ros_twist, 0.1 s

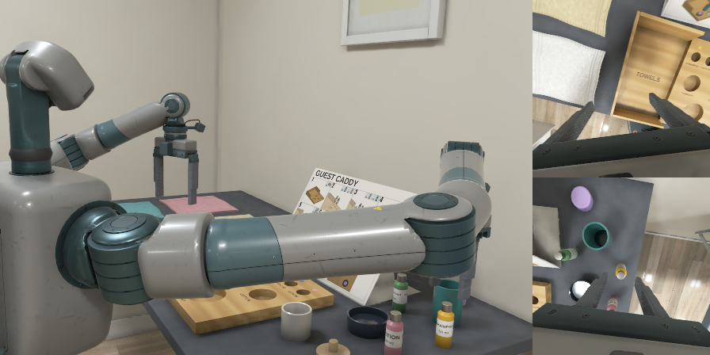R 643 -514 929, 0 0 -100, -39 -92 0, 64. L 608 267 994, 0 0 -100, 0 -100 0, 128. Base. Camera -366 -827 1324, 77 61 -18, 62 -78 3

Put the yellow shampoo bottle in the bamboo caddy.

right_twist: {linear: {x: 0.000, y: 0.001, z: -0.056}, angular: {x: 0.00, y: 0.00, z: 0.00}}
right_gripper: {position: 0.060}
left_twist: {linear: {x: 0.000, y: 0.000, z: 0.000}, angular: {x: 0.00, y: 0.00, z: 0.00}}
left_gripper: {position: 0.128}
cmd_vel: {linear: {x: 0.000, y: 0.000}, angular: {z: 0.00}}
